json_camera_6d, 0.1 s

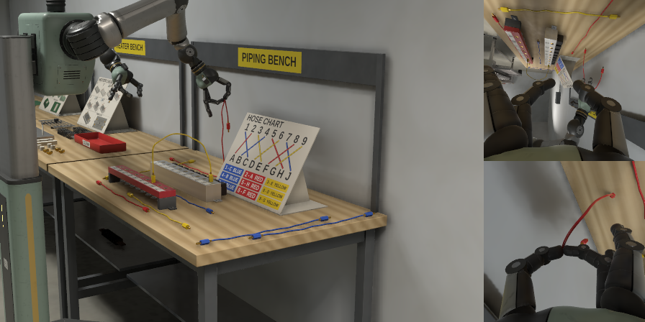R -68 -238 2664, 61 76 21, -79 61 7, 0, tips 0 -10 129, 23 78 145, 0 5 131, -23 78 145. L -443 -277 2787, 54 72 -43, 73 -14 67, 28, tips 0 23 145, 23 -102 130, 0 -22 147, -23 -102 130. Base. Camera 608, 0 -98 -21
{"right": {"position": [-0.068, -0.238, 2.664], "rotation": [0.079, 0.211, -0.974, -0.788, 0.612, 0.069], "gripper": 0.000, "thumb": [0.000, -0.010, 0.129], "index": [0.023, 0.078, 0.145], "middle": [0.000, 0.005, 0.131], "ring": [-0.023, 0.078, 0.145]}, "left": {"position": [-0.443, -0.277, 2.787], "rotation": [-0.422, 0.676, 0.604, 0.727, -0.145, 0.671], "gripper": 0.028, "thumb": [0.000, 0.023, 0.145], "index": [0.023, -0.102, 0.130], "middle": [0.000, -0.022, 0.147], "ring": [-0.023, -0.102, 0.130]}, "base": [0.000, 0.000, 0.000]}

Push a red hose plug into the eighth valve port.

{"right": {"position": [-0.074, -0.244, 2.695], "rotation": [0.115, 0.212, -0.971, -0.785, 0.618, 0.042], "gripper": 0.000, "thumb": [0.000, -0.007, 0.127], "index": [0.023, 0.078, 0.145], "middle": [0.000, -0.001, 0.127], "ring": [-0.023, 0.078, 0.145]}, "left": {"position": [-0.443, -0.277, 2.788], "rotation": [-0.422, 0.676, 0.604, 0.727, -0.145, 0.671], "gripper": 0.028, "thumb": [0.000, 0.023, 0.145], "index": [0.023, -0.102, 0.130], "middle": [0.000, -0.022, 0.147], "ring": [-0.023, -0.102, 0.130]}, "base": [-0.008, -0.002, -0.037]}
